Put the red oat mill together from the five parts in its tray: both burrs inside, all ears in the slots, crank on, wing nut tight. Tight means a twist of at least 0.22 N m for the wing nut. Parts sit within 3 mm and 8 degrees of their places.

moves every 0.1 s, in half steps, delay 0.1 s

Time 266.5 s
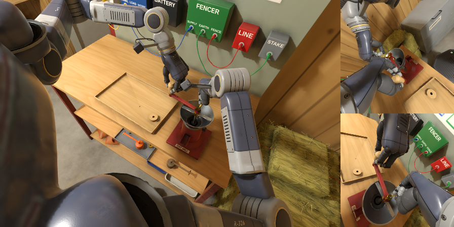C553 R537623351500600500498500600000t521544580i518547624m506544575r490540566l478539560e552604256 L508621367493599508428489569015t515470624i524440625m506439625r490457556l478459551e421567406

R507500464500492500500
R496500463500494500500i499502500
R484498467500494500500i499501500e498504476
R471498474500494500500e499502483
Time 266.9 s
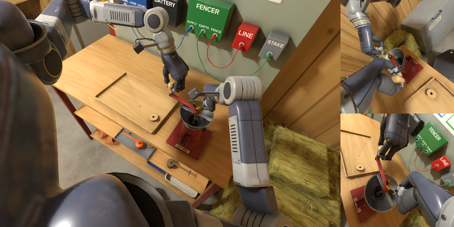C553 R539624344500600500493500600000t521544580i517547624m506544575r490540566l478539560e551606249 L508621367493599508428489569015t515470624i524440625m506439625r490457556l478459551e421567406

R466498486500494500500
R465498498500494500500
R466498509500494500500
R470498517500494500500
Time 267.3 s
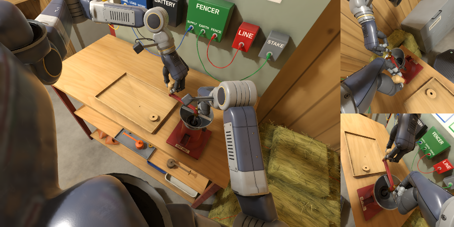C553 R533623341500600500489500599000t521544580i517546624m506544575r490540566l478539560e551607248 L508621367493599508428489569015t515470624i524440625m506439625r490457556l478459551e421567406

R479498525500492500500
R488498530500494500500i499503501
R502500532500494500500
R512500531500494500500
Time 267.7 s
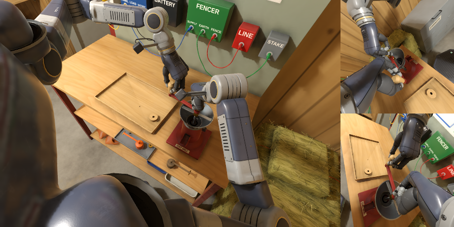C553 R529623346500600500484500599000t521544580i518545623m506544575r490540566l478539560e551606254 L508621367493599508428489569015t515470624i524440625m506439624r490457556l478459551e421567406

R522500524500494500500i499505502
R528498513503494500500i499505502
R533498499503494500500i499506502
R536498487500496500500i499505501
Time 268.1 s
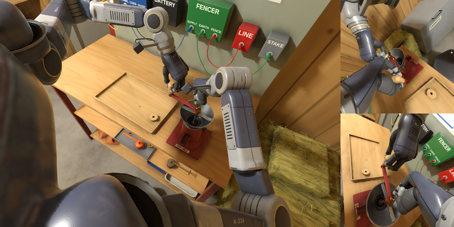C553 R533623352500600500479500598000t521544580i517547624m506544575r490540566l478539560e552604257 L508621367493599508428489569015t515470624i524440625m506439625r490457556l478459551e421567406

R530500476499496498500
R522500470500494500500e504498473
R509500467500494500500
R501498466500494500500i499501500
